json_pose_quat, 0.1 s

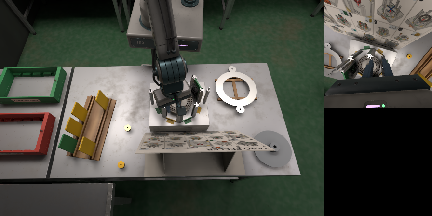R 523 115 218, 0 5 -100, 46 -89 -4, 26. Base. Camera 826 125 848, -42 -7 -90, -11 99 -3
{"arm": {"position": [0.523, 0.115, 0.218], "rotation": [0.023, -0.971, -0.237, -0.008], "gripper": 0.026}, "base": [0.000, 0.000, 0.000]}

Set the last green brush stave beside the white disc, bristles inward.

{"arm": {"position": [0.542, 0.054, 0.209], "rotation": [0.033, -0.979, -0.199, -0.009]}, "base": [0.000, 0.000, -0.001]}
